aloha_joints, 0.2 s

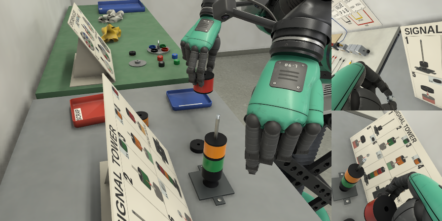R joints 115 10 -87 96 -97 65 -137, 431 169 236, 0 0 -100, 67 75 0, 43, tips 15 17 124, 23 75 125, 6 75 125, -10 41 57, -22 41 51. L joints 151 85 -121 104 64 -98 66, 457 512 272, 1 0 -100, -56 -83 -1, 2, tips 16 -35 124, 17 -58 125, 6 -45 63, -10 -43 56, -22 -42 51. Torso joints 243. Base. Camera 614 761 518, -13 -84 -53, -99 15 -1
[2.634, 1.484, -2.106, 1.819, 1.112, -1.713, 1.154, 0.02, 0.016, -0.035, 0.124, 0.017, -0.058, 0.125, 0.006, -0.045, 0.063, -0.010, -0.043, 0.056, -0.022, -0.042, 0.051, 2.000, 0.177, -1.524, 1.670, -1.686, 1.139, -2.393, 0.45, 0.015, 0.017, 0.124, 0.023, 0.075, 0.125, 0.006, 0.075, 0.125, -0.010, 0.041, 0.057, -0.022, 0.041, 0.051, 0.243, 0.000, 0.000, 0.000]

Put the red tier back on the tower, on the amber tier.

[2.634, 1.484, -2.106, 1.818, 1.112, -1.712, 1.153, 0.00, 0.018, -0.046, 0.121, 0.018, -0.048, 0.122, 0.006, -0.045, 0.063, -0.011, -0.042, 0.056, -0.021, -0.041, 0.051, 2.031, 0.045, -1.474, 1.491, -1.620, 1.171, -2.491, 0.30, 0.016, 0.031, 0.122, 0.023, 0.068, 0.124, 0.006, 0.068, 0.124, -0.010, 0.042, 0.056, -0.021, 0.041, 0.051, 0.243, 0.000, 0.000, 0.000]
